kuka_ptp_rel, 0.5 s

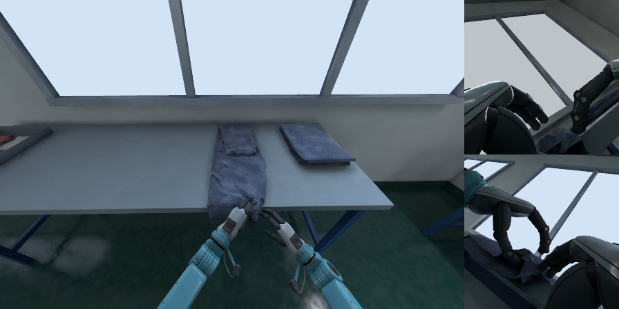R joints -5 14 -10 85 -36 42 49, 443 -127 -28, 66 58 -47, 39 26 88, 74, tips 15 2 125, 21 92 126, 4 92 125. L joints 4 0 -31 87 -25 17 25, 470 -69 24, 68 -56 -47, -38 27 -88, 47, tips 15 -16 124, 21 -77 125, 4 -78 125. Torso joints 286. Base. Head 0 40. Camera 161 0 551, 77 0 -64, 0 -100 0

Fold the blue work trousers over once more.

R: GRIP(74.6)
L: PTP_REL {A1 -1.85, A2 -0.98, A3 1.04, A4 -2.34, A5 -0.08, A6 3.49, A7 -1.89}
L: GRIP(46.3)
